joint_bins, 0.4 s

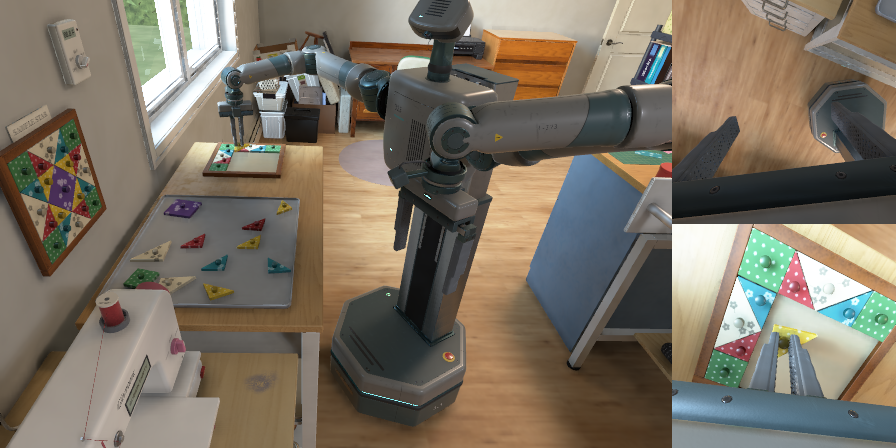R joints 66 94 -74 94 -89 82 103, 409 -700 917, 0 0 -100, -98 22 0, 14. L joints -13 119 20 120 117 -80 36, 440 434 1119, 0 0 -100, 0 -100 0, 128. Torso joints 700. Base. Camera 897 840 1594, -45 -70 -56, -86 51 5

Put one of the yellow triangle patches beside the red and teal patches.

124 126 126 113 131 123 137 15 128 128 128 128 128 128 128 255 128 128 128 128
